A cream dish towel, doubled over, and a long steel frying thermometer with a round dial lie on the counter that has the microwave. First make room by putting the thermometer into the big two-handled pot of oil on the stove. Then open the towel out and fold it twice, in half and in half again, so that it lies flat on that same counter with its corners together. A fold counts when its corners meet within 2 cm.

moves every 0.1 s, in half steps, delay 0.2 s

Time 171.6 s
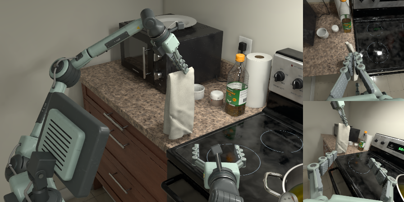C528 R541651462508511599600500492100e515671323 L525629558550583525561486422003e421622537

hold
hold
hold
hold
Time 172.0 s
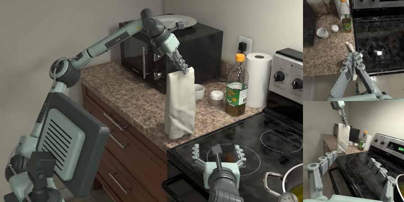C528 R541651462508511599600500492100e515671323 L525629557550583525561486422003e421622537

hold
hold
L489506514498500499500
L478514531495500496500
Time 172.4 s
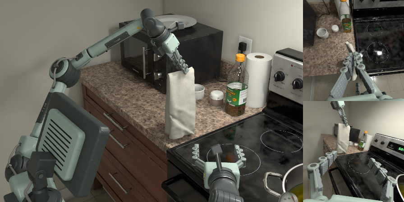C528 R541651462508511599600500492100e515671323 L525629557550583525561486422003e421622537

L467520548494500495500
L462522559492500494500
L458520564492500494500
L456520567492502494500
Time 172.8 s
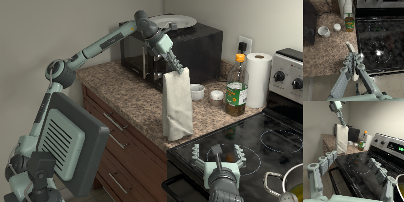C528 R541651462508511599600500492100e515671323 L519633565552582522561482423003e416626542

L457520568491502493500
L457520568491502493500e463526522
L457524565492502494500
L458532564494502495500
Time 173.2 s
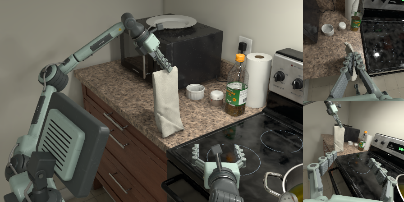C528 R541651462508511599600500492100e515671323 L511637579557581516559474424003e407633549

L462546559492502497500
L465554554491502495500
L468556551494502495500
L467556548494504495500
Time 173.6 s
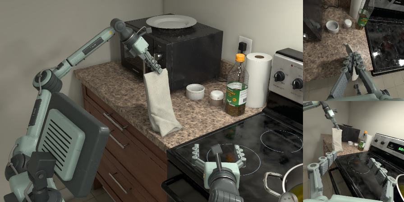C528 R541651462508511599600500492100e515671323 L501646594561579509556466425003e400640554

L469560547494504495500
L470564548495502496500
L470564545495502496500
L471564543495504496500
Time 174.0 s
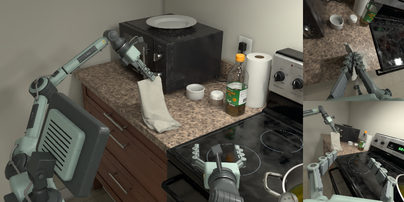C528 R541651462508511599600500492100e515671323 L494657604564577504553461425003e393649558

L471564543495504496500
L471564543495502496500
L470564545495500496500
L470562548497500498500
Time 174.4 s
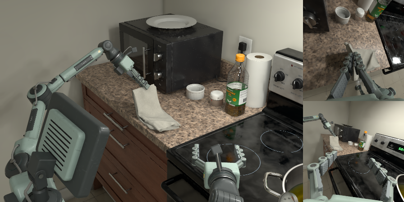C528 R541651462508511599600500492100e515671323 L487674615566575499549456425003e389657560

L467560548497500498500e500516503
L469558547495498496500
L469552547495498496500
L471546543497500498500
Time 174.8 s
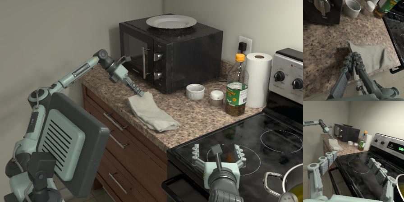C528 R541651462508511599600500492100e515671323 L480688626568573497548452427003e388663562

L477532536498500499500
L483518528
L492508514
L498504503500498500500
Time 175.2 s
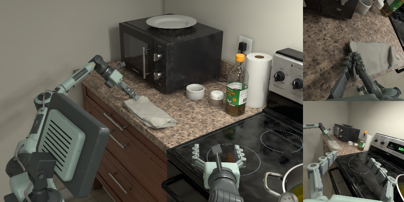C528 R541651462508511599600500492100e515671323 L475696634570571495547449428003e393667562

hold
L499500502500500500500
hold
hold
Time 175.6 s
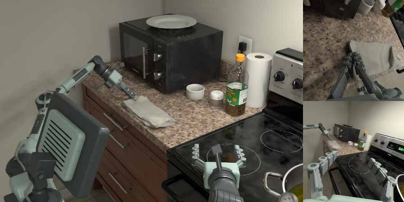C528 R541651462508511599600500492100e515671323 L473697635570571495547449428003e394667563

R496506522500498500516e508482509
R491514544502496501500e522474527
R489520563500496500500 L500502500
R489528573500494500500
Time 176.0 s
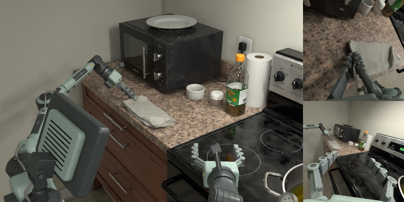C528 R541652465507510599600500493100e516669324 L473697636570571495547449428003e394667563

R486528583501492498500
R484530589500492500500
R483532590500492500500
R483532590500492500500
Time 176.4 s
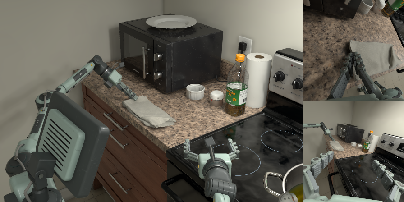C528 R538657480502510599600500498116e525663336 L473697635570571495547449428003e394667563

R484532592500492500500
R487530591500492500500
R486530590500492500500
R484530592500492500500
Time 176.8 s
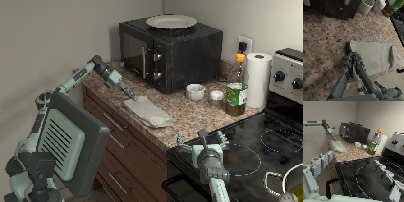C528 R534665503495510599600500505116e534658355 L473697636570571495547449428003e394667563

R484530592501494498500
R484532592502494501500
R486530590502492501500
R488530587500492500500
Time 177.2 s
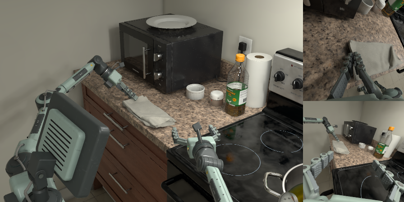C528 R530672524489510599599500511116e540662376 L473697636570571495547449428003e394667563

R488526577500494500500
R488522567501496498500
R492518552501496498500
R495514539
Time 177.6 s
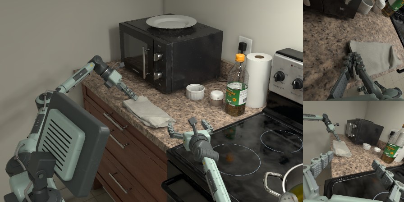C528 R527678542483510598598500518116e542675395 L473697636570571495547449428003e394667563

R498508522
R501500506500500500500
R501500498
hold
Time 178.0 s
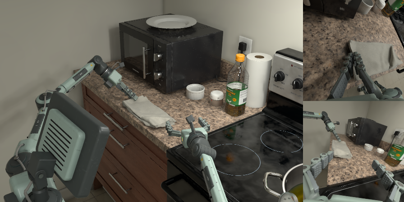C528 R526681550481510598598499519116e540681405 L473697636570571495547449428003e394667563

R500500500500500500460
R500500500500500500460
R500500500500500500460
R500500500
R500500500500500500460
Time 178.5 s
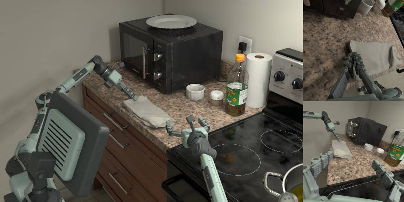C528 R526680549481510598598500519116e540681405 L473697635570571495547449428003e394667563

R500500500500500500460
R500500500500500500460
R500500500500500500460
R500500500500500500463
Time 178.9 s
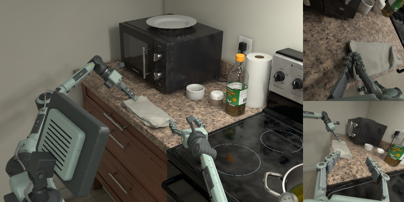C528 R526680549481510598598500519076e540681405 L473697635570571495547449428003e394667563

hold
hold
hold
hold
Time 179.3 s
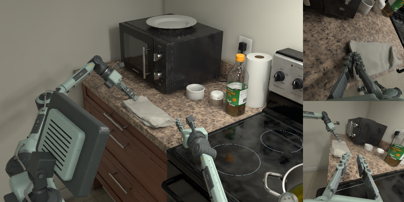C528 R526680549481510598598500519024e540681405 L473697635570571495547449428003e394667563

hold
R505498484500498500540 L507484491502500501500
R509496469500496500540 L513466480503500502500
R512494459500494500540 L518454471505500504500
R512494456497494500540 L520452468505502504500
R515494451497492500540 L523446464505502504500
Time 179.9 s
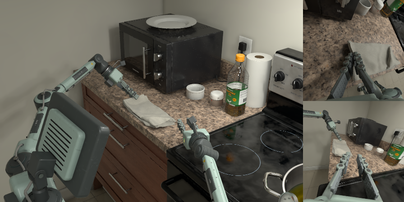C528 R527680546480510597598500521025e541683402 L475693633569572496548450428003e392666562

R515492448500492500540 L525438458505500504500
R514494453500494500540 L527436452505500506500
R511494463498494499540 L529436449505502506500
R510496475498494499527 L532436446506502505500
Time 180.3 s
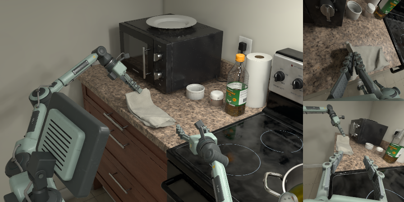C528 R530679537475512596597500525068e542688393 L479683627567574498549454426003e389661561

R508498481 L532438446508500506500
R507498485500496500500 L530438445508500506500
R505498487 L531438443508502506500
R507498488500496500500 L531440443506502505500e517458485
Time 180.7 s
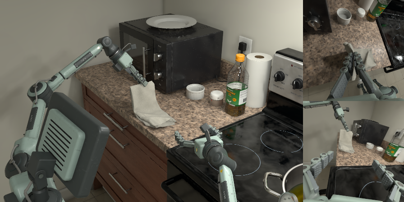C528 R532678528471512595596499529116e542690388 L487667614563578503551461423003e390654560

R507498488497496500500 L531440443506500505500
R507498488497496500500 L531438443508500506500
R504496488500496500500 L531438443508500506500
R504498488 L533442442508500506500
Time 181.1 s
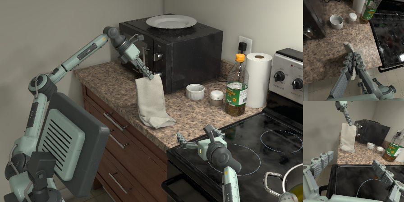C528 R534677525468513594595500532116e542691387 L494653601559580507552468421003e394645556

R505498491500498500500 L534448437508500506500
Re501492496 L534452433508498506500
R501500498 L534458430508498503500
L534462430508498503500
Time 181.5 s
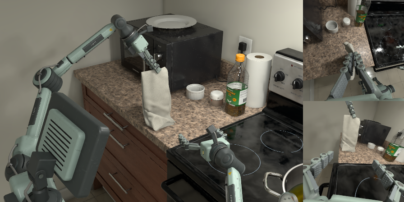C528 R535677523466513593594500534116e541692385 L501640587555582512554476419003e401636552

L534466433506498505500
L532474436505498504500
L527482440503498502500
L523488447502498501500
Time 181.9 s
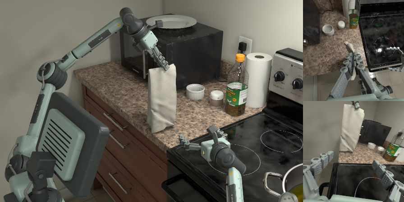C528 R535677523466513593594500535116e542691385 L508632574552583518556482419003e408628546

L523494452502498501500e513480480
L519498459
L516500467
L511500476
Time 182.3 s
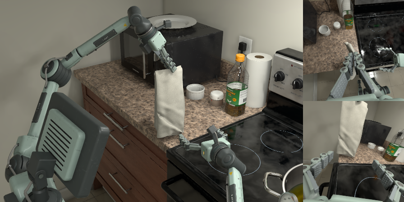C528 R535677523466513593594500534116e542691385 L514629560550584521558486420003e412624541

L509500482500498500500
hold
hold
L499500502
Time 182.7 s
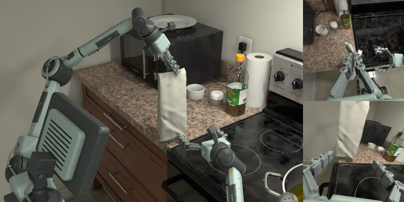C528 R535677523466513593594500534116e542691385 L517629554550584522559486420003e414622539

L500500500
hold
hold
hold
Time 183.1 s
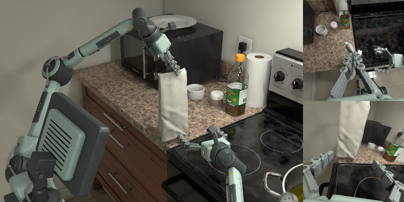C528 R535677523466513593594500534116e542691385 L517629553550584522559486420003e414622539

hold
hold
hold
hold
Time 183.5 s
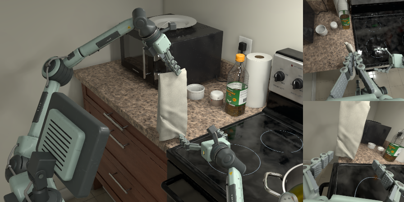C528 R535677523466513593594500534116e542691385 L517629553550584522559486420003e414622539

hold
hold
hold
hold
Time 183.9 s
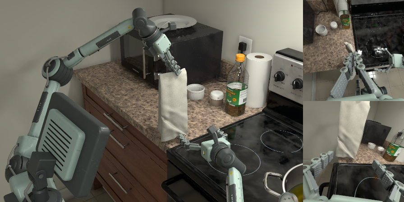C528 R535677523466513593594500534116e542691385 L517629553550584522559486420003e414622539

hold
hold
hold
hold
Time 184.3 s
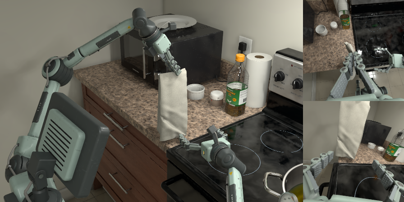C528 R535677523466513593594500534116e542691385 L517629553550584522559486420003e414622539

hold
hold
hold
hold
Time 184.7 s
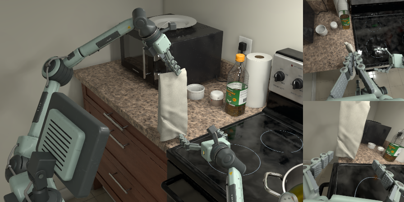C528 R535677523466513593594500534116e542691385 L517629553550584522559486420003e414622539

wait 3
R501496486498504499500 L493498512502500501500
R502490471496508499500 L488498526505500504500
R502486461496510499500 L484496533508498503500
R504486455496512499500 L482496539508498503500
R505484448496516499500 L479494547508498506500
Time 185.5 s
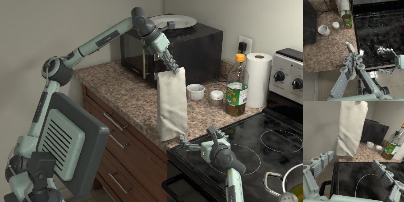C528 R535675518470515594595500530116e542689381 L516628557548584524559489420003e414622539

R506480441493518499500 L474494553509498507500
R507478432491518498500 L472494559512498507500
R507476427491520498500 L470492568514498508500
R507474422490522500500 L465492574514498508500
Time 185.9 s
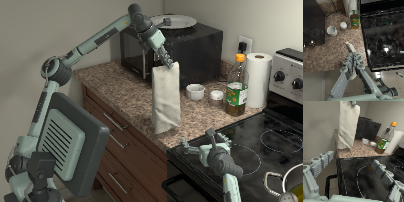C528 R537671506483520597598500518116e540680366 L511627568544585530560497420003e413622540

R507472419490522500500 L461494579514496508500
R507476427490520500500 L460498583515496509500
R508480435492518501500 L462500585515498509500
R507482442492516501500 L462504585514498508500
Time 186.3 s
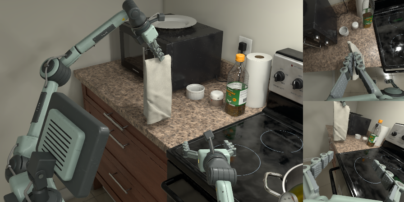C528 R538666490497525597600500503116e533669348 L504626583539584538562507422003e412623541

R505484448492514501500 L460506583514498508500e491504505
R504484452494514501500 L459506582514498508500
R504484452494514501500 L459504582514498508500
R504484452492514501500 L459506585514498508500
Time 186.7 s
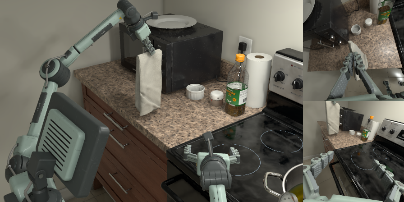C528 R540661475511531594599501488116e527667337 L494627604532581548561521424003e411625542

R504484452493514502500 L460506583514498508500
R506486454494512501500 L461504579514498508500
R506486457494512501500 L465502574515498507500
R505488461493512502500 L470504568513498505500
